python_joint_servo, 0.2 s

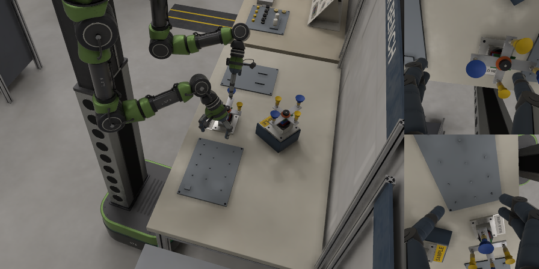R joints -38 -9 114 -27 -76 -136, 402 -33 177, 0 0 -100, -99 11 0, 85, tips 0 -52 145, 12 50 146, -12 50 147. L joints 20 -9 116 41 -111 91, 388 261 187, 0 1 -100, 11 -99 -1, 126, tips 0 75 146, 12 -74 146, -12 -74 146. Torso joints 841. Base. Camera 709 -1020 1374, -22 61 -76, 94 35 1
right.servo_j([-0.659, -0.160, 1.997, -0.475, -1.323, -2.378])
right.gripper.move(0.085)
right.move_thumb(0.000, -0.052, 0.145)
right.move_index(0.012, 0.050, 0.146)
right.move_middle(-0.012, 0.050, 0.147)
left.servo_j([0.342, -0.154, 2.025, 0.722, -1.945, 1.593])
left.gripper.move(0.126)
left.move_thumb(0.000, 0.075, 0.146)
left.move_index(0.012, -0.074, 0.146)
left.move_middle(-0.012, -0.074, 0.146)
torso.move(0.841)
base.move(0.000, 0.000, 0.000)

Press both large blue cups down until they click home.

right.move_thumb(0.000, -0.052, 0.146)
right.move_index(0.012, 0.050, 0.147)
left.servo_j([0.170, -0.191, 2.049, 0.721, -1.842, 1.696])
left.move_index(0.012, -0.074, 0.147)
